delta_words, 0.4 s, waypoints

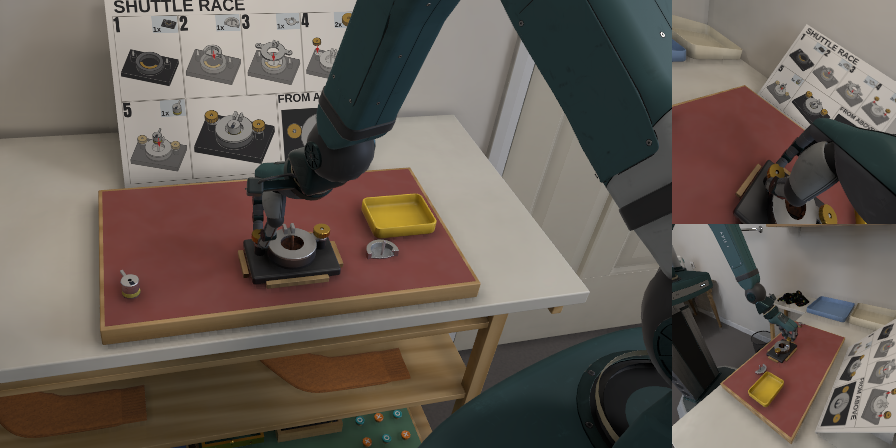R -45 610 751, -18 98 -6, -33 -1 94, 9, tips 16 28 124, 16 59 125, 7 44 66. Base. Camera 689, 6 62 79, 100 -9 0

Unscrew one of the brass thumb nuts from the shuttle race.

R left 1 near 1 tipaway 4 ccw 13 tipright 9 close 9t502530488i506471486m500500497 B500500500
